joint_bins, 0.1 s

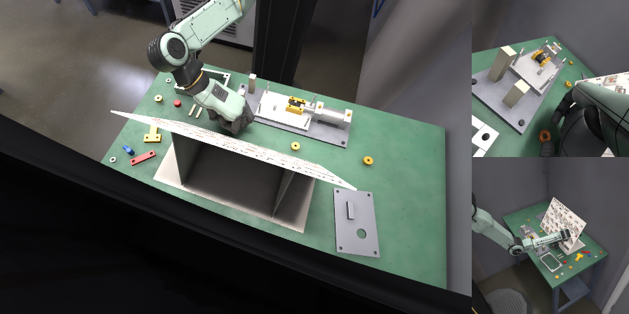R joints 15 22 73 39 -101 -102, 588 -6 834, 7 3 -100, -3 100 3, 18, tips 22 30 129, 23 82 130, 8 52 90, -13 49 80. Torso joints 713. Base. Camera 918 136 1405, -37 -14 -92, -33 94 -1

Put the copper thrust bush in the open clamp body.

128 128 127 128 129 128 41 128 128 128 128 128 128 128 128 128 128 128 128 128 128 128 128
